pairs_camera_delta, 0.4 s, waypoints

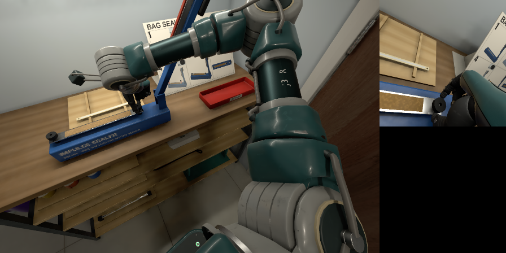R -184 -73 546, -1 65 76, -10 -76 65, 18, tips 16 25 124, 15 72 126, 6 44 67, -9 40 59, -22 40 53. Base. Camera 471, 0 -64 -77

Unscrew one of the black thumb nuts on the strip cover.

position x=-2 y=+0 z=+0 rotation rx=+0.0 ry=+33.5 rz=+39.1 grip=+1 thumb thumb_x=-1 thumb_y=-1 thumb_z=+1 index index_x=-1 index_y=-2 index_z=+0 middle middle_x=+0 middle_y=+0 middle_z=+6 ring ring_x=-1 ring_y=+2 ring_z=+6 little little_x=+0 little_y=+0 little_z=+6 | base forward=+0 left=+0 turn_left=+0.0
